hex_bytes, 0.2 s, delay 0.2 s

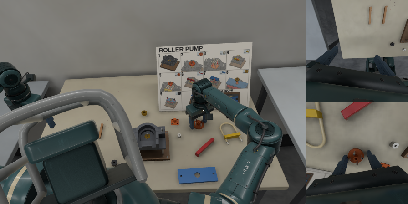R 141 795 659, -1 100 1, -89 0 -46, 58. L -455 592 534, 0 100 0, 96 0 -28, 110. Base. Camera 814, -5 70 71, 100 7 0

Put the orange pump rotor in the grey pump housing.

800800800800800800D29800800800800800800000800800800
